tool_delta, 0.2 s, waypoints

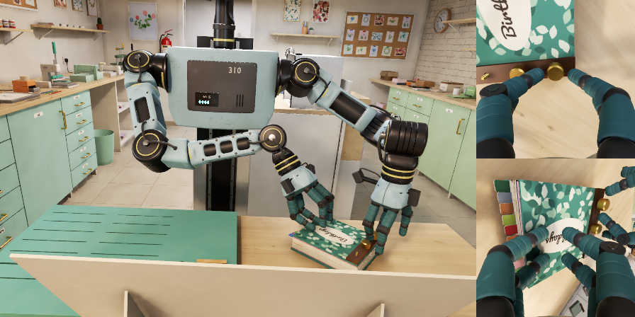R 207 382 667, 51 76 -39, 60 -65 -47, 14, tips 19 -15 131, 19 15 131, -19 15 131, -19 -15 131. L 333 380 612, 0 100 0, 75 0 66, 26, tips 18 21 131, 19 -21 131, -19 -56 131, -19 56 131. Base. Camera 441, 1 33 94, 100 -4 0

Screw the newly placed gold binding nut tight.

R499493507501500500516t501484503i500500500m500500500r500482504 L499500501500500497500t500500500i500500500m500499500r500500500 B500500500
